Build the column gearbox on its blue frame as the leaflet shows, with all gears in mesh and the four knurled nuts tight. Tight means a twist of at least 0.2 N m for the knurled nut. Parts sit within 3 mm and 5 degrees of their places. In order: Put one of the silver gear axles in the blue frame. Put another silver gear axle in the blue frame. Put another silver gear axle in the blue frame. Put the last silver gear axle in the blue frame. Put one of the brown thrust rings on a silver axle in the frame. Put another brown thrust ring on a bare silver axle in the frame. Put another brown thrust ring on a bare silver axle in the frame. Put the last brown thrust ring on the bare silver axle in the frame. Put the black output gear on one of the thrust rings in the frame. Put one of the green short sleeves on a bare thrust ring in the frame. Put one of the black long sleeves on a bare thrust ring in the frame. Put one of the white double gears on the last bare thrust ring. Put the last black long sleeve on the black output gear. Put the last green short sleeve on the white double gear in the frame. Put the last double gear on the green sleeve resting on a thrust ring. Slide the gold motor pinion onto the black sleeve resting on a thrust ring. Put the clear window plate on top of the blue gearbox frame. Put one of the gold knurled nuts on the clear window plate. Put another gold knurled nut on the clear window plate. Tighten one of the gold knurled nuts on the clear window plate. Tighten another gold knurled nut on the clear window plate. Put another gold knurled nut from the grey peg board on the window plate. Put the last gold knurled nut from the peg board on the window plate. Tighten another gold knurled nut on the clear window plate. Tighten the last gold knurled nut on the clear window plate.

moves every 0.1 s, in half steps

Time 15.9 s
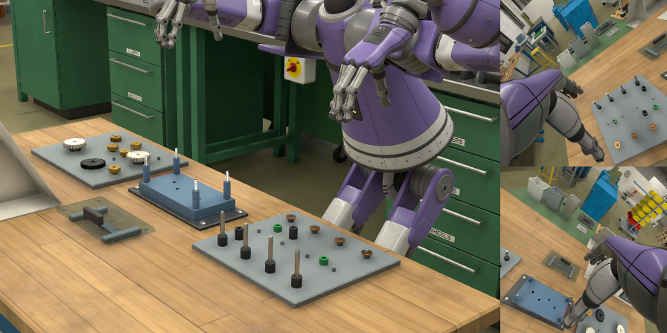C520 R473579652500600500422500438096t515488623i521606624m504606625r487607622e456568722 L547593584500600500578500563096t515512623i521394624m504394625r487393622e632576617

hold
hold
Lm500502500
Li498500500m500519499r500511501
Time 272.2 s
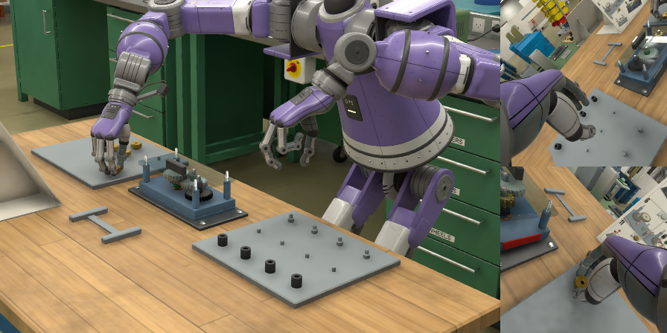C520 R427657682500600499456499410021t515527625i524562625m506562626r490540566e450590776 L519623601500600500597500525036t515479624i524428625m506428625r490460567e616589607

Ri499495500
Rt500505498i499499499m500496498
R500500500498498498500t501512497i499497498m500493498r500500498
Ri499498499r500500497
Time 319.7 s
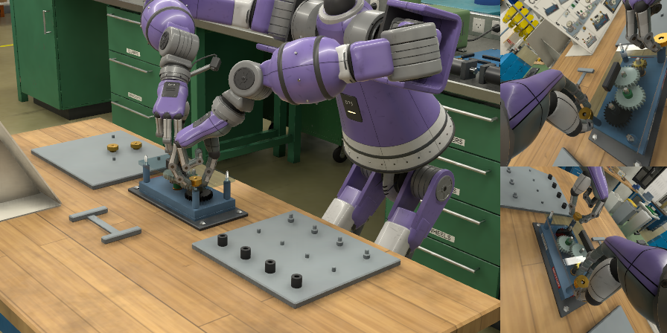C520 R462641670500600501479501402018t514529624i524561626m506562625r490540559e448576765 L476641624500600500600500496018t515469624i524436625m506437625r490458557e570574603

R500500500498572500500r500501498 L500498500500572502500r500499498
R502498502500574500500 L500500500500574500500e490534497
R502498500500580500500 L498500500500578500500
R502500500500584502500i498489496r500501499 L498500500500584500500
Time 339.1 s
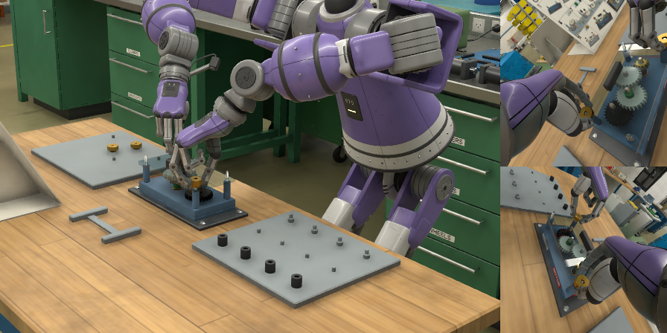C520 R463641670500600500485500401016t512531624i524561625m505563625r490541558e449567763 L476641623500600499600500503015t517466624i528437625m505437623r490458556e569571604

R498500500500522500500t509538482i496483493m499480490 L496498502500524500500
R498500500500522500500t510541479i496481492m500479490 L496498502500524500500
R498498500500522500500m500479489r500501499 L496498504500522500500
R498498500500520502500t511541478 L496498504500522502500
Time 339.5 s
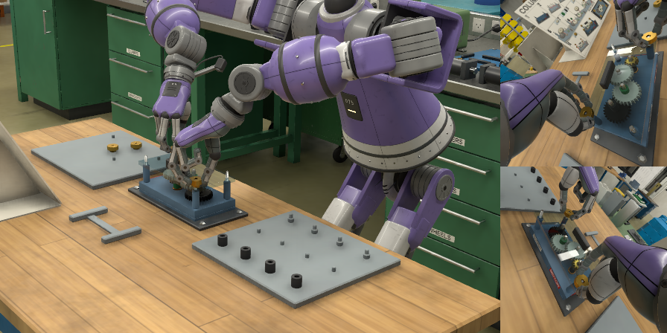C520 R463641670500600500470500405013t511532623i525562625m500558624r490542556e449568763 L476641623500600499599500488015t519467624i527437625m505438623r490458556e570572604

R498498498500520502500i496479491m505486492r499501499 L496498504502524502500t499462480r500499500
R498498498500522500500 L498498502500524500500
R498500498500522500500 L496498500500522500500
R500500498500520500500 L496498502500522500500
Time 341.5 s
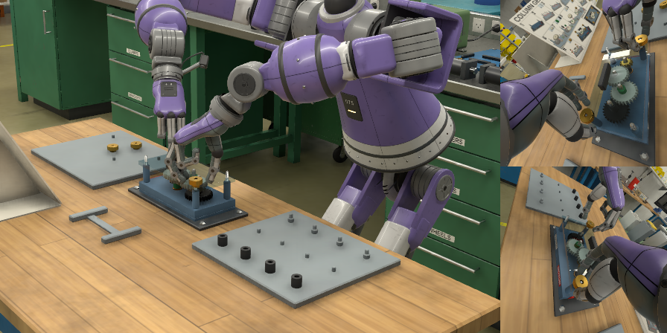C520 R462640670499600500511500401022t514528625i523568626m506562626r490540564e449570764 L476640624500600499598500482035t518478624i525429625m505428625r490458560e570572604

Rt502509497i500496499m500497498 Lt498501500m501500500r500501505
R502502500500496500500t503525490i499488496m500489493r500500498 Lr500500503
Rt504537482i498481494m499480490r500500497 Lr500500502
Rt505540479i498480493m499479489
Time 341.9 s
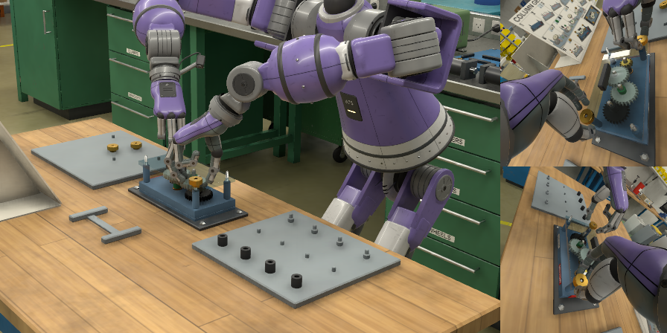C520 R462641670499600500516500401016t514532624i524565624m505561624r490540563e449571764 L476640624500600499598500482037t516480624i524427625m506428625r490460566e570572604

Ri497481493r500500497
Ri497480493m502483492r500500497
Ri496479492m505489495
R506498495500504500500r500500497
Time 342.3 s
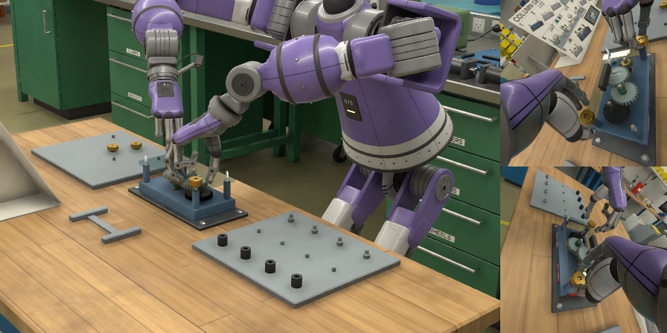C520 R460641670499600500515500401012t516534623i526566625m506555622r490540560e449571765 L475640624500600499598500482037t516479624i524427625m506428625r490460566e570572604

R514498498500508498500
R514498498500514498500
R514500498500518498500t503537480i495477491m499489494r500501498
R514500498500520498500
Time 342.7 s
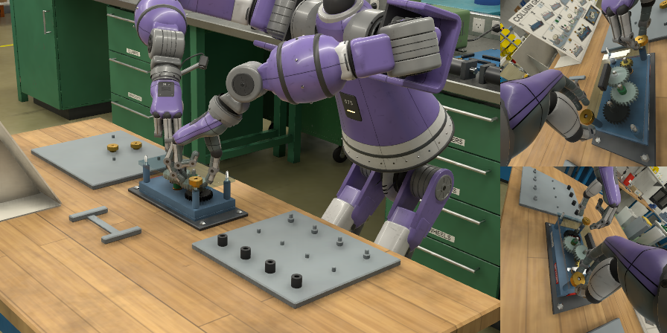C520 R460641670499600500506500400012t515534623i525566625m506556623r490541558e449570765 L476640624500600499598500482037t516479624i524427625m506428625r490460566e570572604

R514500498500520498500
R512500497502520498500t506537480i496478491r500501499
R512500497502520498500
R512500497500520498500e501492490
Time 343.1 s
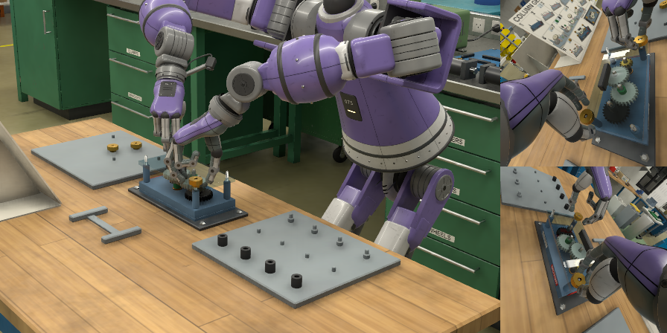C520 R461641670499600500491500400011t511534623i525565625m506557623r490542557e449569764 L476640624500600499598500482037t516479624i524427625m506428625r490460566e570572604

R510500499500520498500t509537481r499501499
R510500499500520498500
R510500497500520498500t512536481m499487493
R510500497500520498500
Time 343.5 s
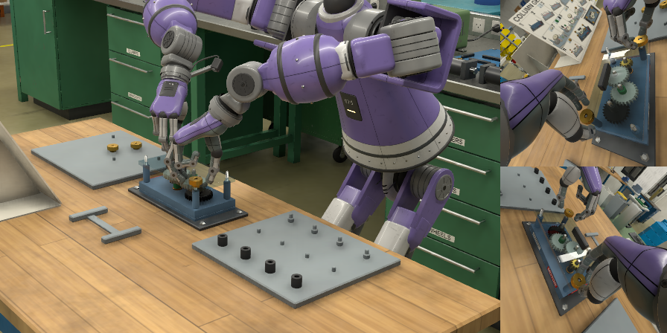C520 R461641670499600500475500403010t509535622i525564624m506557623r489543556e449569764 L476640624500600499598500482037t516479624i524427625m506428625r490460566e570572604

R510500497500520500500
R510498497500520500500
R508498497500520498500t516535481
R508498497500520498500
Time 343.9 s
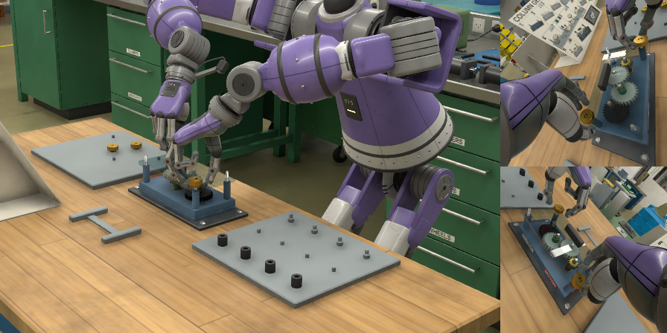C520 R461641671500600500459500409007t508537622i525564624m505554622r489543556e449570762 L476640624500600499598500482037t516479624i524427625m506428625r490460566e570572604

R510498497500518500500
R510496495500516500500t517534482i495478491m500492496
R510496495500512500500
hold
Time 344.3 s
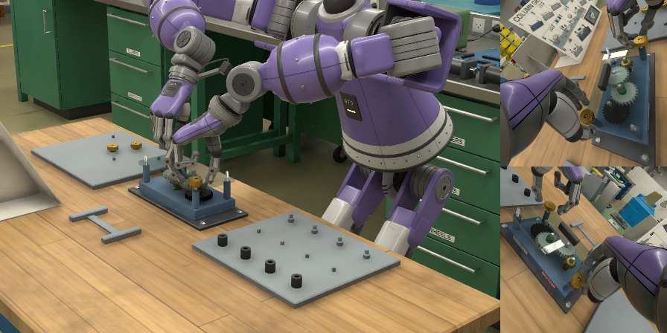C520 R461641671499600501449500414004t508539621i522564624m505551620r489543556e448570760 L476640624500600499598500482037t516479624i524427625m506428625r490460566e570572604

Rt518533481i498477490m501494497
R511496491498500498500t517531483i499477491m500494497
hold
hold
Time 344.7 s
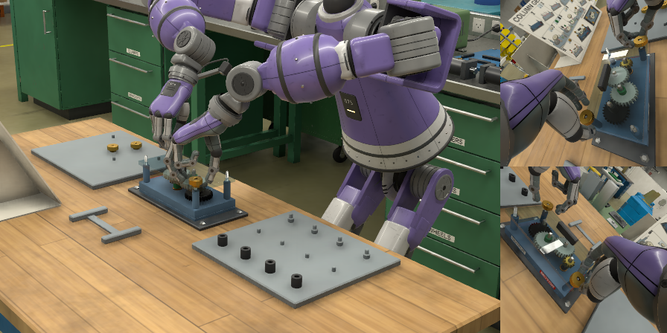C520 R461641671499600500448500415003t509539622i523564624m504549620r489543556e448570760 L476640624500600499598500482037t516479624i524427625m506428625r490460566e570572604

R502500498500500500500
Rt517532482i498477490
Rt517535481i497474489m501491496
Ri497474489
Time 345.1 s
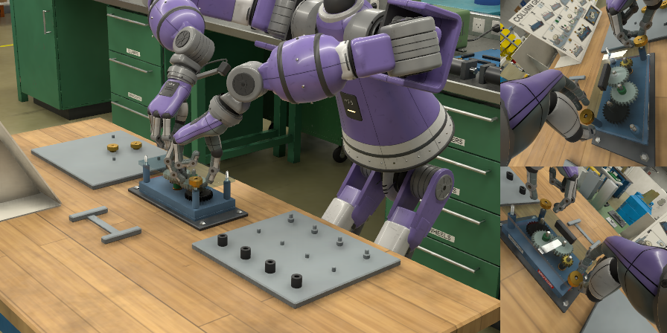C520 R459641672499600500447500415000t512541621i529562624m503547619r489543556e448570761 L476640624500600499598500482037t516479624i524427625m506428625r490460566e570572604

Ri494473488
Rt508534481i490480493m502492496
Ri494479492m502491495
hold
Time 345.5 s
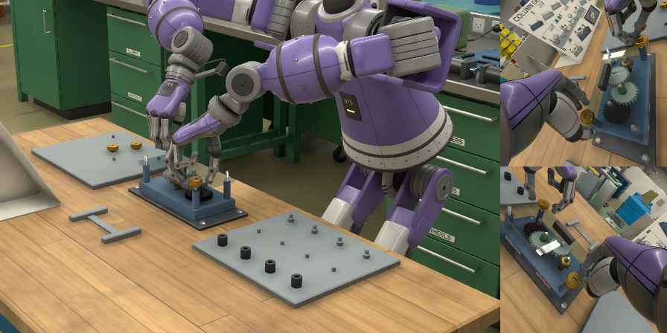C520 R459641671499600500447499415000t514548620i523558624m505551621r489543556e448570761 L475640624500600499598500482037t516479624i524427625m506428625r490460566e570572604

R520500498502496498500t505527484i497483493
R526498495500488498500t503514492i499492496m500497498r501499503
R529498493498478498500t501489502i501505500m500511502r501499505
R527498493498468496500t501474505i501511501m500519503r501497508
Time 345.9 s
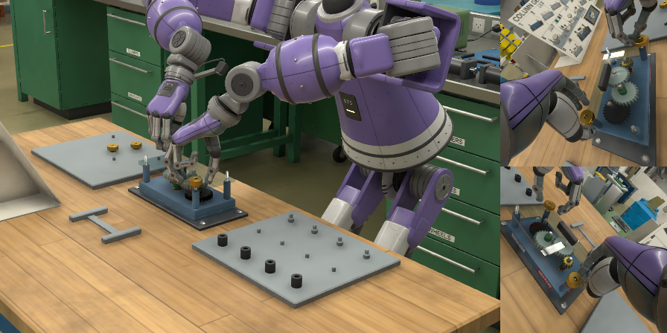C520 R459641671498600500456499410000t512548619i523561624m506556622r490542559e448570761 L475640624500600499598500482037t516479624i524427625m506428625r490460566e569572604

R526498495500458496500t502474505i501512501r500498507
R518498500502444498500t506473505i501509501r500499505
R513502505502434498500t510474504i500503500r500500503e504492514
R511502505500444498500t512472504e503492506
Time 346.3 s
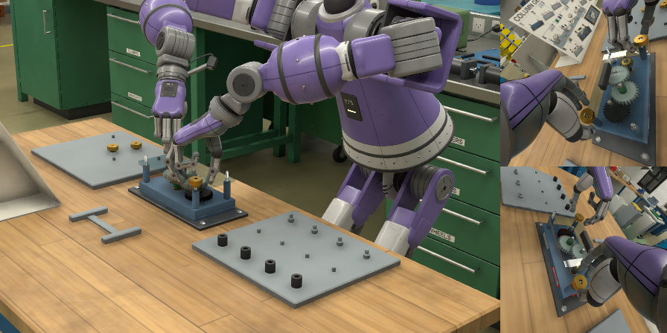C520 R462641670500600501496501400033t513523624i524571625m506570625r490540566e449569764 L476640624500600499598500482037t516479624i524427625m506428625r490460566e570572604

R504500502498458500500t508493502i500496500m500497500
R498500498498470500500t500502500i500495500m500496500
R498500500500480498500t498504500m500496500
Ri500495500m500496500
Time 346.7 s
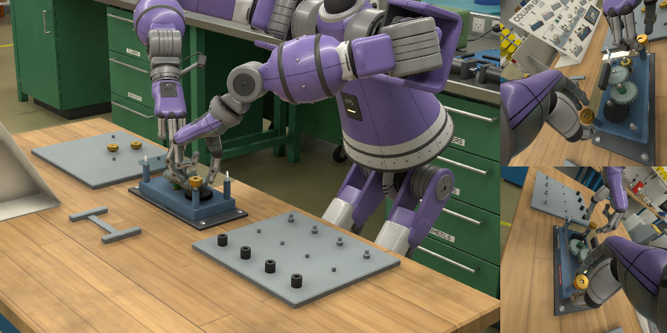C520 R462641670500600500515500401032t516520624i524567625m506567625r490540566e449570764 L476640624500600499598500482037t516479624i524427625m506428625r490460566e570572604

R500500500500498500500i500495500m500496500
Ri500495500m500496500
Ri500501500m500495500
Rt500508499i499497499m500498499r500500499
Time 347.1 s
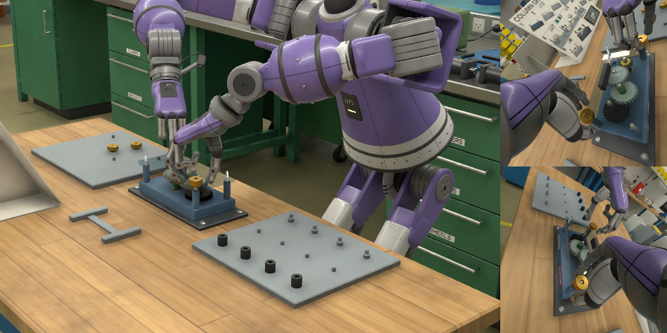C520 R462641670500600500516500401029t515520624i524564626m506563626r490540566e449571764 L476640624500600499598500482037t516479624i524427625m506428625r490460566e570572604

Rt501523495i498490497m500492496r500500497 L500500500
Rt503537487i497482493m499485492
Rt504537483i497479491m499481490r500500497
R498498502500502500500r500500497
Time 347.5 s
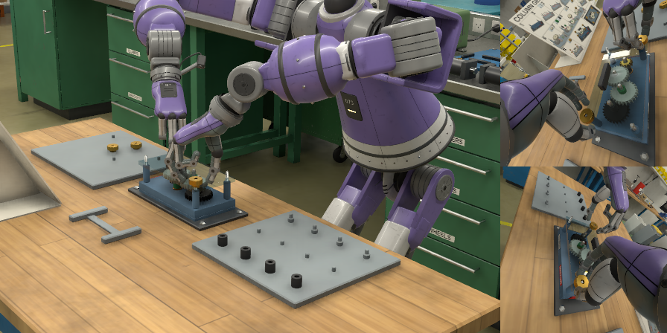C520 R462641670500600500516500401016t515530623i524562625m504561624r490540563e449571764 L476640624500600499598500482037t516479624i524427625m506428625r490460566e570572604

R498498500500506500500t505536483i497477491m500480490
R500498500500510500500r500500497
R500498500500516500500m502483492r500500497
R500498498500520500500m505486493e504484496
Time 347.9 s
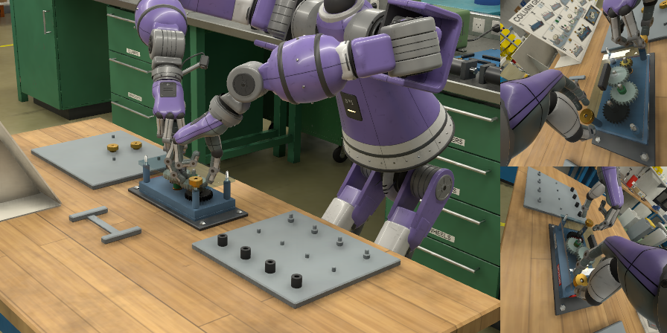C520 R462641670500600500508500400011t515532623i529560625m501555622r490540560e449570764 L476640624500600499598500482037t516479624i524427625m506428625r490460566e570572604

R502498498500520500500t506535483i490478490r500501497
R504498498500520500500
R508498499500520500500t506539481i486472487m499482492
R510498499500520500500i486471487r499501499
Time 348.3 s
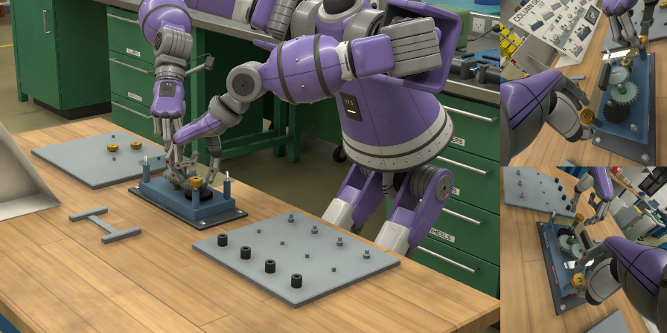C520 R461640670499600500491500400012t514532623i532561626m508557624r490541557e449568764 L476640624500600499598500482037t516479624i524427625m506428625r490460566e570572604

R510500499500520500500
R512500499500520498500t510539480i489468484r500502499
R512500503500520498500
R514500502500518498500t513540479i494470485m496485491
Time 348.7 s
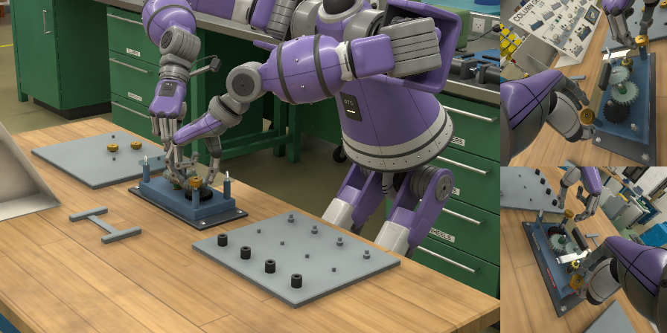C520 R460640670499600499475499403011t511532623i525561627m509555625r490543556e449569763 L476640624500600499598500482037t516479624i524427625m506428625r490460566e570572604

R514500502502518500500
R512500501502518500500
R512500499500520498500t515539479i493466483m502497499
R512500499500520498500t516538479i493465482m502502503
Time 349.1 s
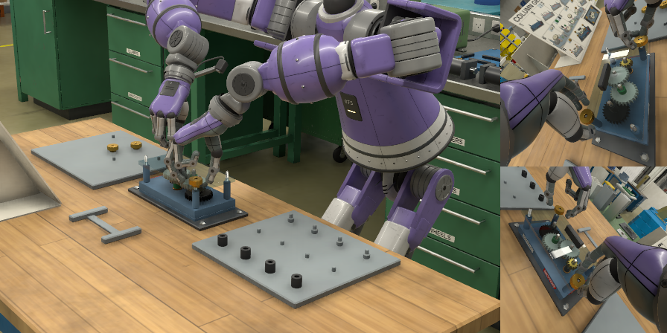C520 R460640671499600499460499408004t510534622i525562627m505545619r490543556e449569762 L476640624500600499598500482037t516479624i524427625m506428625r490460566e570572604

R512500499502518498500e500494482
R514502496502516498500e500494480
R516502496500514500500e500494482
R516502496500510500500t517539478m500502502e500496484
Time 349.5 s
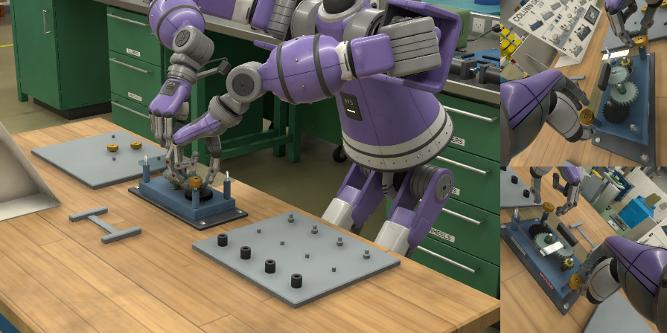C520 R460640671499600500450499413004t511535622i524561627m506545620r490543556e449568760 L476640624500600499598500482037t516479624i524427625m506428625r490460566e569572604

Rt509536481i495473488m499493495e499500490
hold
hold
Rt512538480i491470487m499489494
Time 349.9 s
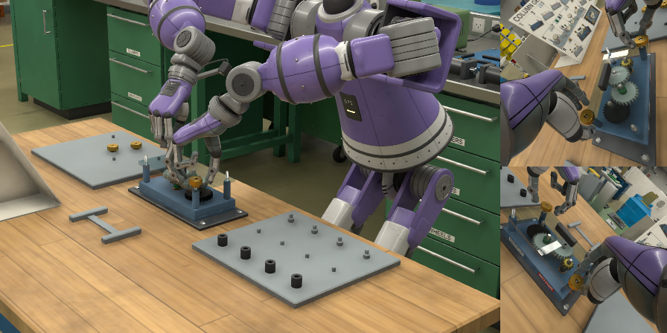C520 R460641670498600499448499415001t508537622i527559626m506546619r490543556e449569759 L475640624500600499598500482037t516479624i524427625m506428625r490460566e570572604

R504498500500500500500
hold
Rt512538480i490471487m499487493
Rm499486493
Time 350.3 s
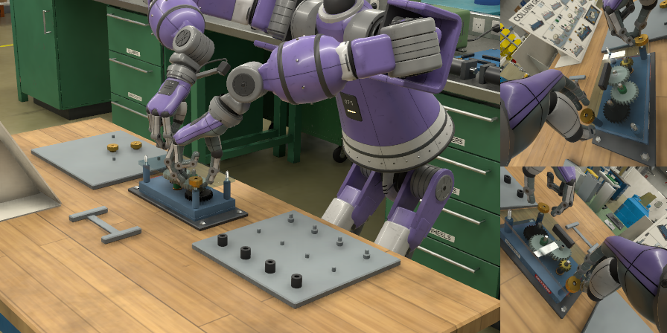C520 R459640670498600499447498415000t510542621i526554626m506550622r490543556e449569759 L476640623500600499598500482037t516479624i524427625m506428625r490460566e570572604

R513504505m499482491
Ri491474488
Rt510532482i492477490
R519506504504490498500t508524487i493481491m499487492r500499502
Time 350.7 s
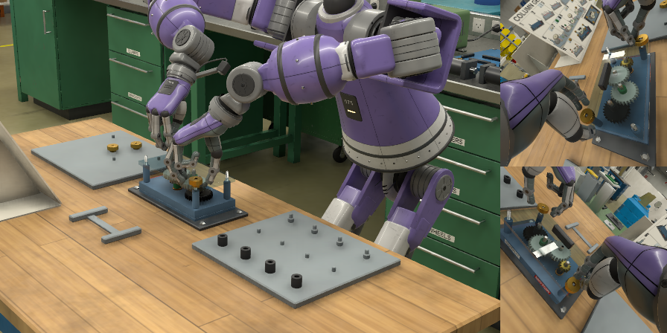C520 R459640669497600499447498415000t511545620i526554627m506551625r490543556e449568759 L476640623500600499598500482037t516479624i524427625m506428625r490460566e570572604

R525508505504482496500t505501499i497499497m500503498r500498506
R527506505501476494500t504479504i497514499m501518501r500498506
R525502507502472496500t504473505i495517499m500519501r500499505
R519500504502478498500t506467506i498517499r500499505
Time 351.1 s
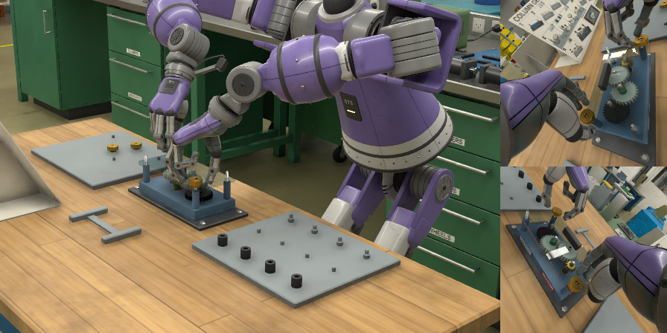C520 R461639670499600499463499407018t508536621i525568625m506569625r490541562e449568762 L476640624500600499598500482037t516479624i524427625m506428625r490460566e570572604

Rt510468504i498509499r500499504
Rt507483501i499503500m500502500r500499503
Rt501500500
Rt499507501
